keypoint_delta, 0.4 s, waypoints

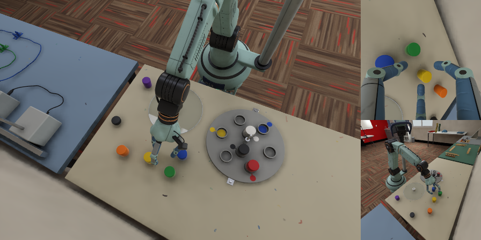R -101 612 157, -23 84 -49, -96 -27 0, 63, tips 0 -40 147, 34 20 147, -34 20 147. Base. Camera 703, -5 91 42, 100 6 0

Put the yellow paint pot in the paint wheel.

R452518503491501498483497512t500500500i500500500m500500500 B500500500
